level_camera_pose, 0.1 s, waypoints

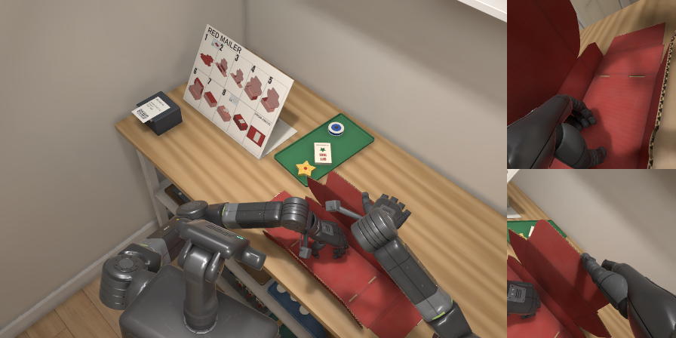R 290 992 615, 6 99 13, 55 -14 83, 0, tips 69 92 80, 23 82 105, 5 84 111, -13 78 106, -32 69 91. L 204 1228 667, 0 100 0, -100 0 -3, 40, tips 16 -17 124, 21 -71 125, 4 -74 125, -12 -75 122, -28 -77 110. Base. Camera 2045, -1 78 63, 100 1 0
R572748404506599513555486583000t500500500i500500500m500500500r500500500l500500500 L551807417500600500400500497040t500500500i500500500m500500500r500500500l500500500 B500500500

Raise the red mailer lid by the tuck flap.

R572749404506599510556488582000t482510497i499482492r500501500 L551810417500600500400500497038t499497500i500497501l500501500
